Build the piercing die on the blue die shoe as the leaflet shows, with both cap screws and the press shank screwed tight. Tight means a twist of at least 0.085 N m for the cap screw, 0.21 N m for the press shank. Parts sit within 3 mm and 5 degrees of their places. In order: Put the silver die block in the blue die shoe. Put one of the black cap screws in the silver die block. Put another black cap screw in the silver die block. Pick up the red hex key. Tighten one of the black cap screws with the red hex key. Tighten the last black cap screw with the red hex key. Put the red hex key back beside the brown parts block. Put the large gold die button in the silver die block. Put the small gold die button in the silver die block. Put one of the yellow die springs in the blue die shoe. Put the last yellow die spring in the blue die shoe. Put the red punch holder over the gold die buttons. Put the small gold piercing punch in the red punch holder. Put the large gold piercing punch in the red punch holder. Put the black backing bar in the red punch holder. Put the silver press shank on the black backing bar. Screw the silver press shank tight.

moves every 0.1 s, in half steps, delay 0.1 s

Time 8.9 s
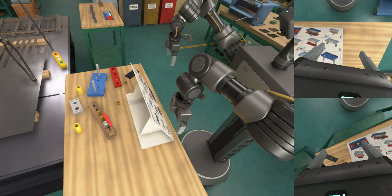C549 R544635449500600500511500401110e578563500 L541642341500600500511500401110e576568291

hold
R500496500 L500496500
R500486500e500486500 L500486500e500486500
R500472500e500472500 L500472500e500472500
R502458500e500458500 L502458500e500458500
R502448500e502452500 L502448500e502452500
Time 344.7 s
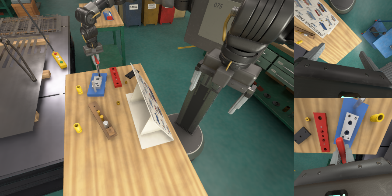C549 R423659461500600500417500444015e461564500 L550580320500600500575500434110e610506309

R500500500
hold
hold
hold
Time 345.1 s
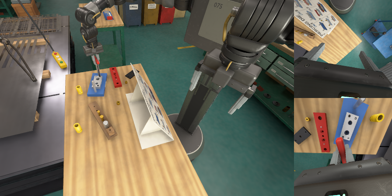C549 R423659461500600500417500444015e461564500 L550580320500600500575500434110e610507309

hold
hold
hold
hold
hold
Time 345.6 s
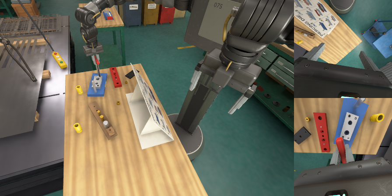C549 R423659461500600500417500444015e461564500 L550580320500600500575500434110e610506309

hold
R502500500
hold
R502502500500520500500
R498504500500550498500
R498504500500572498500
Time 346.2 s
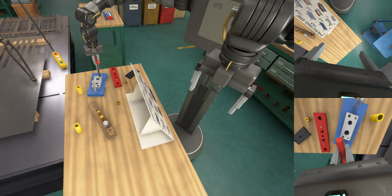C549 R423659461500600501415500447015e461564500 L550580320500600500575500434110e610506309

R500504500500578500500
R500506500500578500500
R500506500500578500500
R500506500500578500500
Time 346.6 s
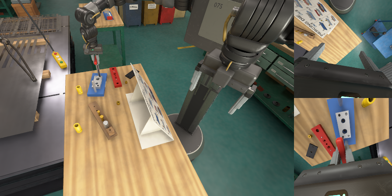C549 R423659461500600500400501493015e461565500 L550580320500600500575500434110e610506309

R500506500500580500500
R500506500500580500500
R500506500500580500500
R500506500500578500500
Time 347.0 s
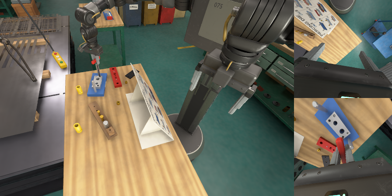C549 R423659461500600500410500544015e461566500 L550580320500600500575500434110e610507309

R500506500500580500500
R500506500500578500500
R500506500500580500500
R500506500500580500500
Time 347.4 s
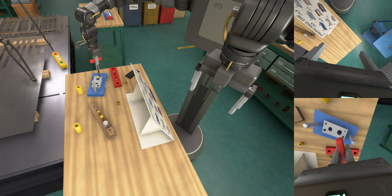C549 R423659461500600500444500583015e462567501 L550580320500600500575500434110e610507309

R500506500500580500500
R500506500500578500500
R500504500500578500500
R498506502500580498500
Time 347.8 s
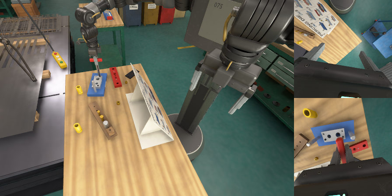C549 R423659461500600500492500600015e462568501 L550580320500600500575500434110e610507309

R498506502500580498500
R500506502500580500500
R500506500502580500500
R500506500502580500500
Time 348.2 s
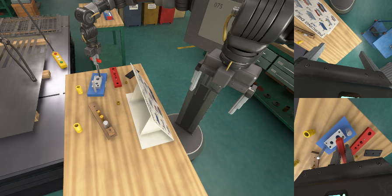C549 R423659461500600500543500590015e462569501 L550580320500600500575500434110e610506309

R498506500502578498500
R500506502500578500500
R500506502500580500500
R500506502500580500500
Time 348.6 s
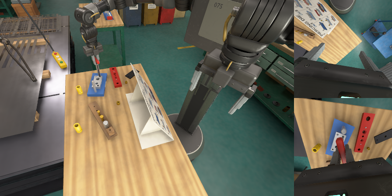C549 R423659461501600500582500557015e462570501 L550580320500600500575500434110e610506309

R500506500502580500500
R502506500502580500500
R502506500502580500500
R498506502500578498500
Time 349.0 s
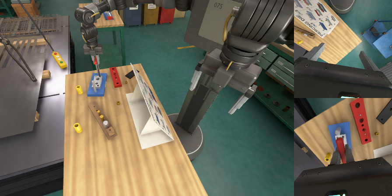C549 R423659461500600500600500507015e463571501 L550580320500600500575500434110e610506309

R500506502500580498500
R502506502500580500500
R502506500502580500500
R500506502500580498500
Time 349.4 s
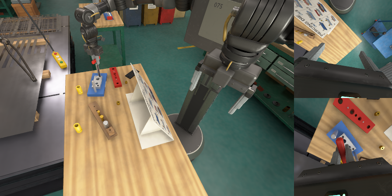C549 R423659461500600500590500456015e463573502 L550580320500600500575500434110e610506309

R500506502500580498500
R500508502500578498500
R500506500502578498500
R502506498502580500500
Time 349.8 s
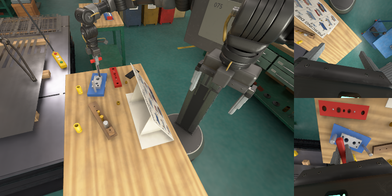C549 R423659461500600500556500417015e463574502 L550580320500600500575500434110e610506309

R502506500500580500500
R502506500500558500500
R500506502498530498500
R500506502
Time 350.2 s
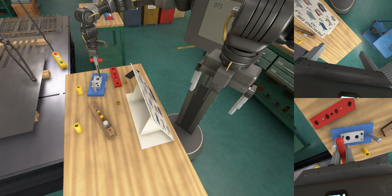C549 R423659461500600500511500401015e463575502 L550580320500600500575500434110e610506309

hold
hold
R500500500
R500494500
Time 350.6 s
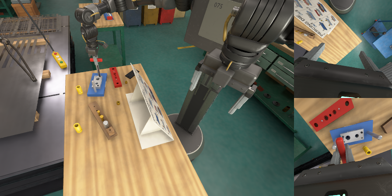C549 R423659461500600500507500400015e463575502 L550580320500600500575500434110e610506309

R498490498502500498500e495488495
R502486498502492500500
R502488498502458500500e493472495
R502494500500420500500
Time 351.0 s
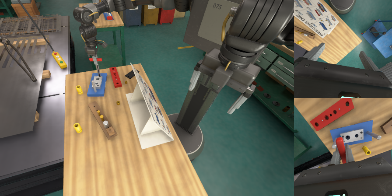C549 R423658461501600501511500401015e463573501 L550580320500600500575500434110e610507309

R500498502498394500500e493476497
R500502502498390500500
R500502498500390500500
R502502498500388500500
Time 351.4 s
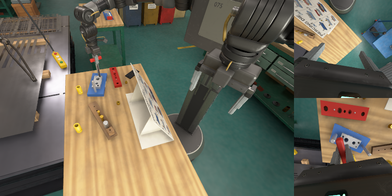C549 R423657461500600500570500429015e462569501 L550580320500600500575500434110e610506309

R502500498500388500500
R502498498500388500500
R500498500500386500500
R498500500500388498500
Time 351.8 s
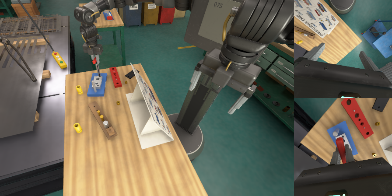C549 R423658460500600501600500496015e462569501 L550580320500600500575500434110e610506309

R498500502500390498500
R502500500500390500500
R500498500498386500500e498486502
R502498502498388500500
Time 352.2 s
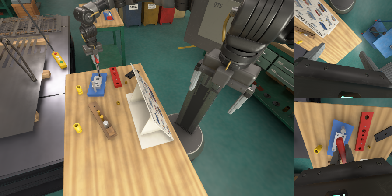C549 R423658461500600501576499565015e462568501 L550580320500600500575500434110e610506309

R502498500500386500500
R502498500500388500500
R498498500500386498500
R498498500500390498500
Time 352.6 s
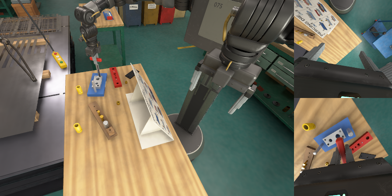C549 R423657461500600501511499599015e461566501 L550580320500600500575500434110e610506309

R502500500500388500500
R502500500498388500500
R502500502498388500500
R500500500500388498500
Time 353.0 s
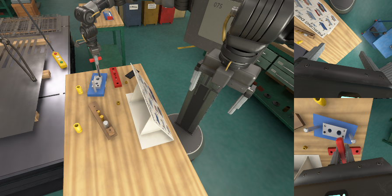C549 R423658461501600500441500581015e461565501 L550580320500600500575500434110e610506309

R502500500500388500500e495488495
R502500500500388500500
R500498500498388500500
R500498500500388498500
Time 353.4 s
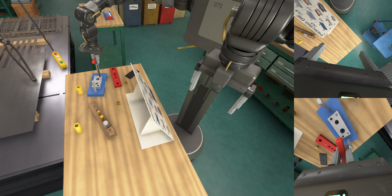C549 R423658461500600501402500519015e461563500 L550580320500600500575500434110e610506309

R498498500500388498500
R502500500500394500500
R500500498500428500500
R502500500500468500500
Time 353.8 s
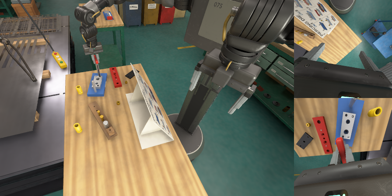C549 R423658461500600501414501450015e461563500 L550580320500600500575500434110e610506309

hold
hold
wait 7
R498500500
R498502500
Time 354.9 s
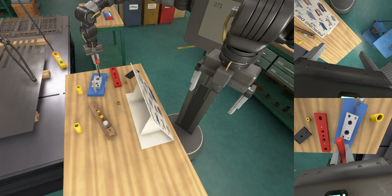C549 R423658461500600501417501444015e461562500 L550580320500600500575500434110e610506309

hold
R500504500
hold
R500498500
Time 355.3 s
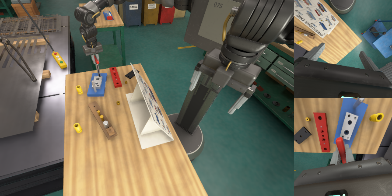C549 R423658461501600501417501444015e461563500 L550580320500600500575500434110e610506309

hold
hold
R502500500
R502500500
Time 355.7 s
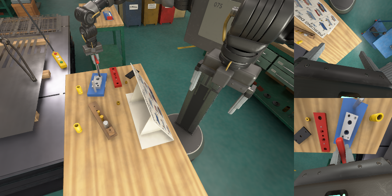C549 R422658461500600501417501444015e461563500 L550580320500600500575500434110e610506309

hold
hold
hold
hold
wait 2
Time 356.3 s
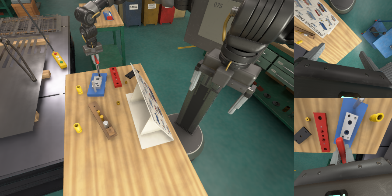C549 R423658461501600501417501444015e461563500 L550580320500600500575500434110e610506309

hold
R500500500500498500500
R500500500500494500500
R502502500500492500500
R500502500500492500500
R500504500500494500500
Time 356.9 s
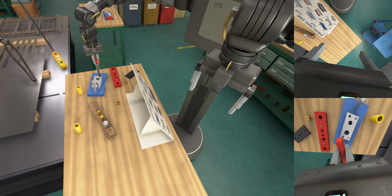C549 R423658461501600501419501441015e461563499 L550580320500600500575500434110e610506309

R500502500500494500500
R500502500
R500502500
hold
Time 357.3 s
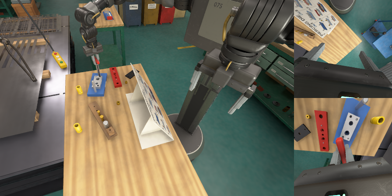C549 R423659461501600500421501439015e461563499 L550580320500600500575500434110e610506309

R500502500
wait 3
R500504500
hold
hold
R500504500500498500500
hold
hold
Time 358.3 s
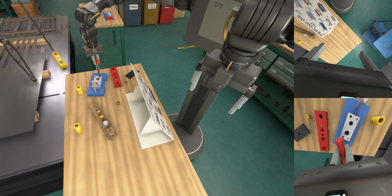C549 R423659461501600501421501439015e460563499 L550580320500600500575500434110e610506309

hold
hold
R500504500500504500500
R500504500500520500500
R500504500500538500500
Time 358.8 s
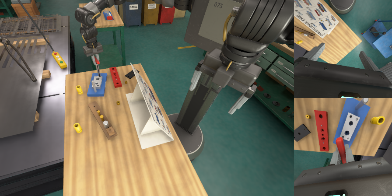C549 R423659461501600501420501439015e460563499 L550580320500600500575500434110e610506309

R500506500500550500500
R500506500500552500500
R500506500500554500500
R500504500500554500500
